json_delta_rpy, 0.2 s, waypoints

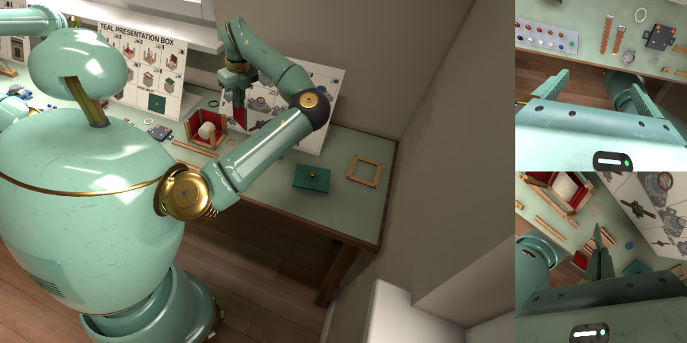R 531 -149 212, 0 0 -100, 86 -50 0, 4. L 377 348 209, 0 0 -100, 0 -100 0, 110. Base. Camera -121 -505 749, 60 26 -76, 42 -91 2

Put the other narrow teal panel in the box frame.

{"right": {"position": {"x": 2.9, "y": 27.4, "z": 3.4}, "rotation": {"roll": 0.0, "pitch": 0.0, "yaw": -18.0}, "grip": 0.00}, "left": {"position": {"x": 0.0, "y": 0.1, "z": 0.1}, "rotation": {"roll": 0.0, "pitch": -0.1, "yaw": 0.0}}, "base": {"forward": -0.1, "left": 0.0, "turn_left": 0.0}}
